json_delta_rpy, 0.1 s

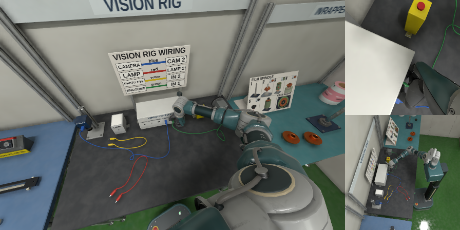R 564 -270 42, 41 52 -75, -26 -72 -64, 0, tips 18 36 106, 19 56 108, 7 45 63, -10 43 56, -22 42 51. Base. Camera 122 -42 712, 57 -30 -77, -47 -88 0

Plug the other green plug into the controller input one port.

{"arm": {"position": {"x": -0.3, "y": 0.1, "z": 0.3}, "thumb": {"thumb_x": -0.8, "thumb_y": -3.6, "thumb_z": 2.2}, "index": {"index_x": -0.7, "index_y": 3.5, "index_z": 2.5}}}
